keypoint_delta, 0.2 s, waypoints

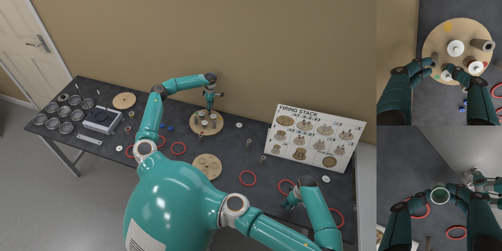R 431 1137 403, 0 100 0, -88 0 -47, 26, tips 0 -22 145, 12 20 147, -12 21 147. L 83 1098 1021, 1 100 2, -20 2 -98, 27, tips 0 23 146, 12 -22 147, -12 -22 146. Base. Camera 1200, -4 78 62, 100 5 0

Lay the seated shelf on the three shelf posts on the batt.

R473474522488500493513500507t500506498i500495499m500495499 L496491459500500496499500505t500500500m500500500 B500500500
